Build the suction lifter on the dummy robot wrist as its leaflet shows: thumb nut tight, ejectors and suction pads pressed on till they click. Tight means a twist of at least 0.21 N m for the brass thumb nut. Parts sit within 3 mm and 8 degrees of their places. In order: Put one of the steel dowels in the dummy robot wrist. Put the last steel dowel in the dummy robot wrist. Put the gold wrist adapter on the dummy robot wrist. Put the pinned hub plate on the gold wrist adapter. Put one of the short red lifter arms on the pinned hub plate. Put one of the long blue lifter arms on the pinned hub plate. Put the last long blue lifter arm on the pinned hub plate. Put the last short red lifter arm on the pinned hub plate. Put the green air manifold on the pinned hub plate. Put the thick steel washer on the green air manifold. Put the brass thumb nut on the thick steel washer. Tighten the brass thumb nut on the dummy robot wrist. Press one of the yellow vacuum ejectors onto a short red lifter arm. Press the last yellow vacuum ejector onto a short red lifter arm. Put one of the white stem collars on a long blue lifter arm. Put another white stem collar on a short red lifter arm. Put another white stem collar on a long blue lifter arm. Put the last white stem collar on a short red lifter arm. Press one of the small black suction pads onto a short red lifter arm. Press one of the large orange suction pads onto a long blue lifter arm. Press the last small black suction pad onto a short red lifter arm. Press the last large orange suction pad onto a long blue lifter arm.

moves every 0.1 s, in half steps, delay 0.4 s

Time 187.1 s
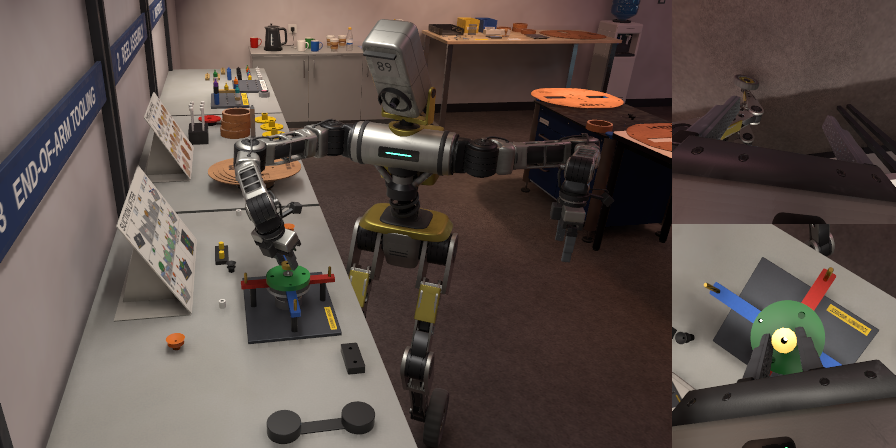C525 R473687580525589537583500444031e444631629 L649674582500600500479500402110e678629648

R500510500
R500510500
R500514500
R500500500
hold
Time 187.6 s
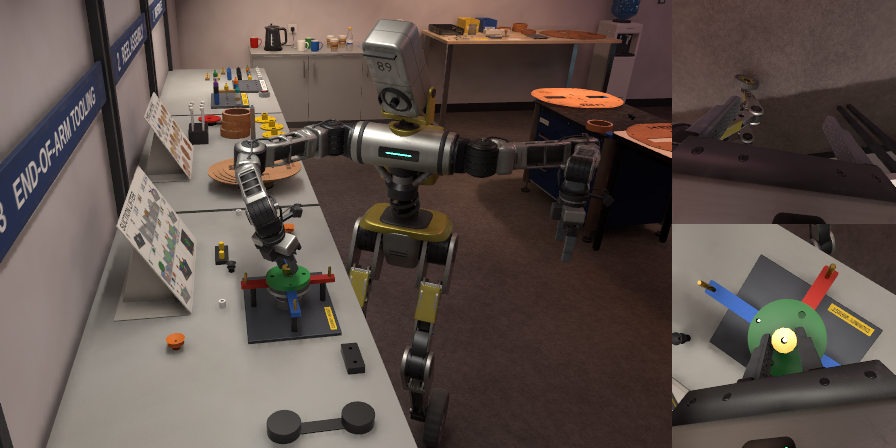C525 R474689580526589537583500444031e444632629 L649674582500600500479500402110e678629648

hold
hold
hold
hold
R500500500500516500500
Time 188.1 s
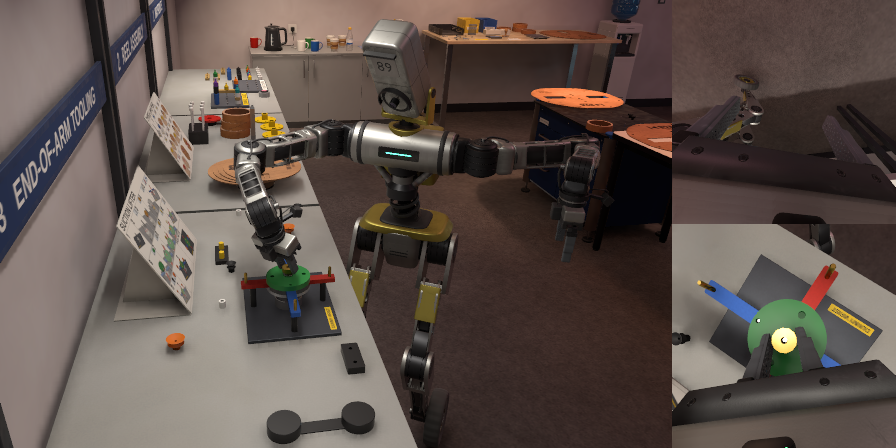C525 R474689580525589537583500444031e444632629 L649674582500600500479500402110e678629648

R500500500500532500500
R500500500500538500500
R500500500500538500500
R502500499500538500500
R500500500500538500500
R500500500500538500500
R500500500500538500500
